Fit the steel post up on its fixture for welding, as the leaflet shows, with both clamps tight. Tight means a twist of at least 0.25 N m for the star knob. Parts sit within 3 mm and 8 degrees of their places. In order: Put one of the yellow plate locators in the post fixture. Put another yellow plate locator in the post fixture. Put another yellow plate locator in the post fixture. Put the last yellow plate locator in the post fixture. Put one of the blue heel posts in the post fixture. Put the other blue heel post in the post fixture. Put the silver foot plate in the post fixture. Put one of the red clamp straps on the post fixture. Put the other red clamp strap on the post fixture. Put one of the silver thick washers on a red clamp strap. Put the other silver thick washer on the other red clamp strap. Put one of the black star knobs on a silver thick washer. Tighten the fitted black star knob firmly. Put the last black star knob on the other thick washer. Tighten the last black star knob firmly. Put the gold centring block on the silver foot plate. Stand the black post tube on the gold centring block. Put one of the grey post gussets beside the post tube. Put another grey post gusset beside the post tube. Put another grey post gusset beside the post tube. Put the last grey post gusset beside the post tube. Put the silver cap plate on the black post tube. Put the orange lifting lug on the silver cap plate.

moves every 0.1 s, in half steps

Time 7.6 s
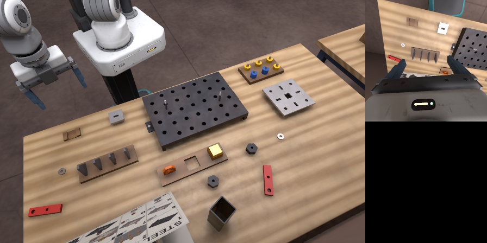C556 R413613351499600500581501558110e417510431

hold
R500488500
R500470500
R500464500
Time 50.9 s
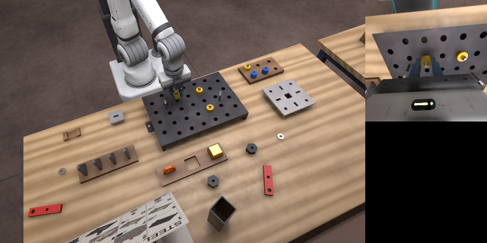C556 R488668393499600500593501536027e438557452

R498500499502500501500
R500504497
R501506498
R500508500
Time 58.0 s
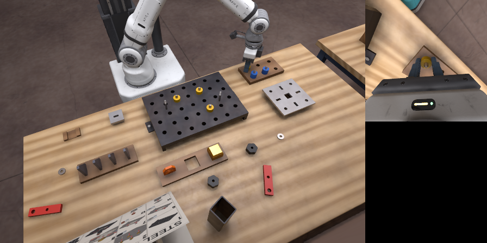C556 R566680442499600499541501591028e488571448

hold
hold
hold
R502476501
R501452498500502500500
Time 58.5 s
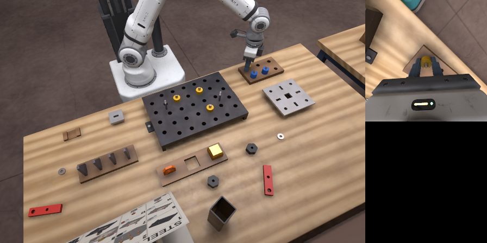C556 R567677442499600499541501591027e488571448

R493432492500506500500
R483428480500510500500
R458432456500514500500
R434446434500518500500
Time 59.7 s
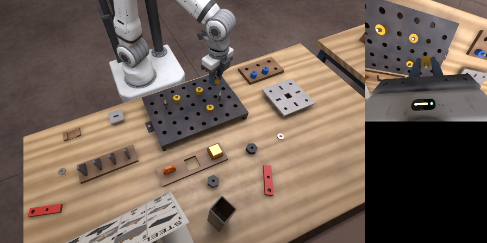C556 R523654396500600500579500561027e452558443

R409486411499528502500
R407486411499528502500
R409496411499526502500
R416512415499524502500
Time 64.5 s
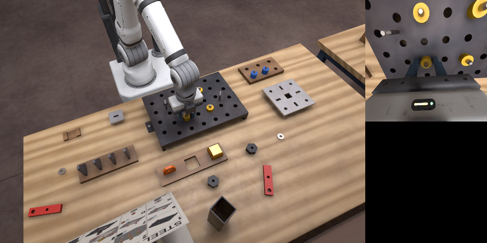C556 R497673370498600502594501535039e453561430

R499480502502500501500
R500460503502500501507
R506440505500496500500
R516430512500490500500
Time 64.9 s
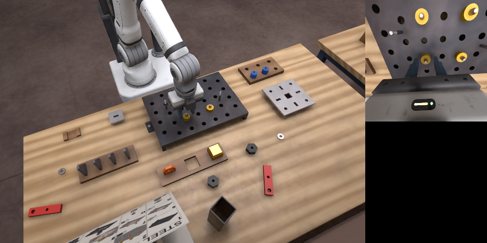C556 R497666371498600503593501536041e451560434

R542436531500484500500
R569452551500480500500
R590476564500474500500
R598494570501472498500
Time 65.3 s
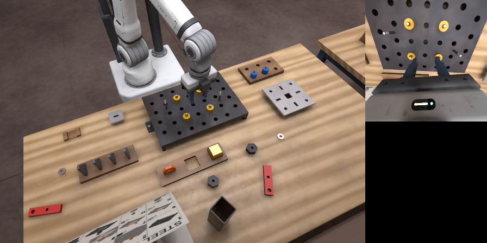C556 R511655380497600502587501550046e451559439

R601502572501468498500
R600500574501466498500
R601500575500466497500
R601500575500466497500
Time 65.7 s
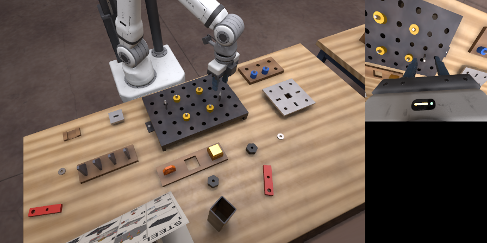C556 R532655396497600501572501569046e459560439

R601500575501464498500
R600502574501464498500
R601502572500464497500
R601500572500464497500
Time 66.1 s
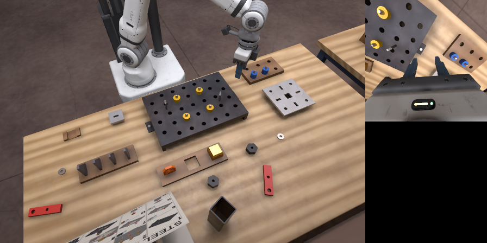C556 R553655412498600500551501586046e471564440

R602498573501466498500
R604500572501468498500
R602506571501470498500
R596518566501472498500
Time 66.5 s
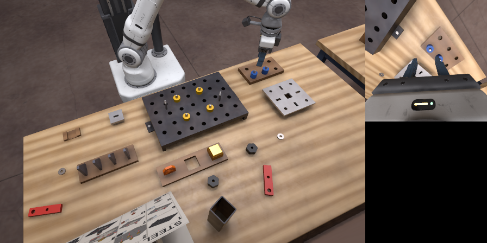C556 R575655427498600499529501596046e487571443

R573546549501478498500
R546566532501484498500
R521558515500490497500
R506538505
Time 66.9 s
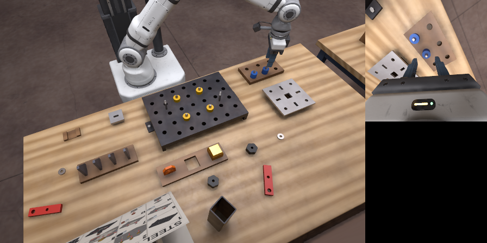C556 R586666435499600499517501599046e498578445

R498520499
R500512497
R501506498
hold
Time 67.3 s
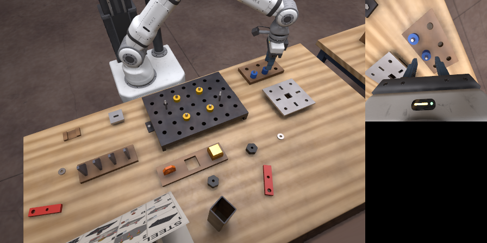C556 R586669435499600499516501599046e499578445

R500502500
hold
hold
R500502500
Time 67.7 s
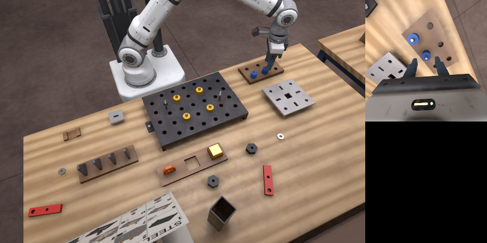C556 R586669435500600499517501599046e499578445

R497512500502498501500
R494526501
R497536500
R500538503
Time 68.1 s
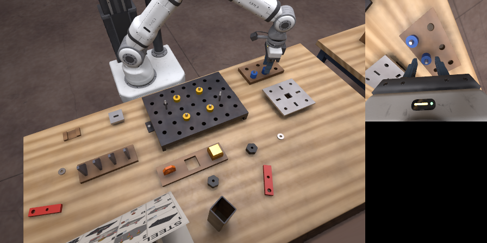C556 R585675435499600500516500599046e500579444

R502530501
R500520500
hold
R500504500
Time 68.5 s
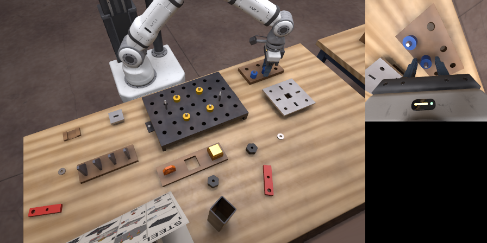C556 R585679435499600500516500599046e502581444

R500500500
R500500500500500500460
R500498500500500500460
R500498500500500500460
R500500500500500500465
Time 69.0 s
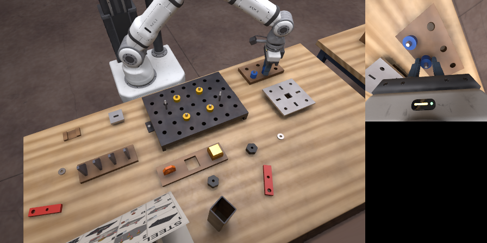C556 R585679435499600500516500599028e502581444

hold
hold
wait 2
R500478500
R498452499
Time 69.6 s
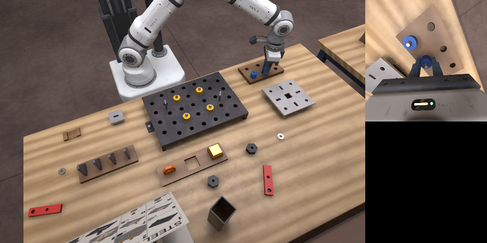C556 R585678435499600500516500599027e501581444

R492432491500502500500
R481428481500506500500
R456436462500508500500
R432448444500510500500
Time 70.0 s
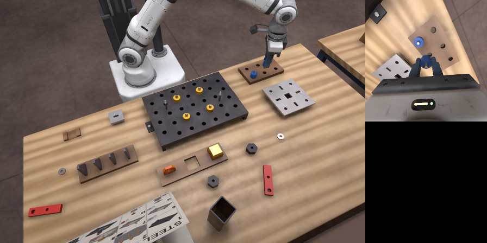C556 R581664431499600500519500598027e494575443

R415460430500514500500
R410472421499514502500
R408478417499514502500
R408482417499516502500
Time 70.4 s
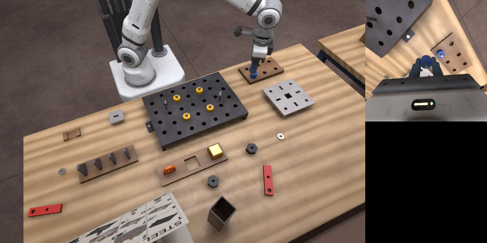C556 R562657415499600500529500596027e478567440

R406484415500516500500
R408490419500514500500
R426522435499510502500
R450554453499508502500
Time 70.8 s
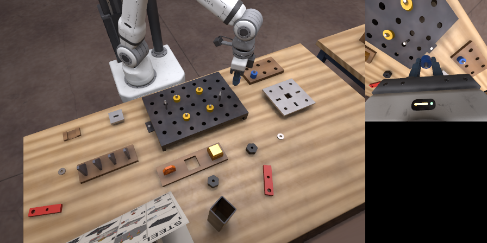C556 R543656398500600500539500592027e467563437

R475556474499506502500
R490538490
R499520502
R502512501
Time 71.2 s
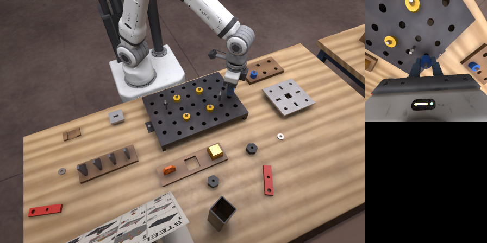C556 R540666395499600500541501591027e468564435

R501506498
hold
R500500500
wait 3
R499500502
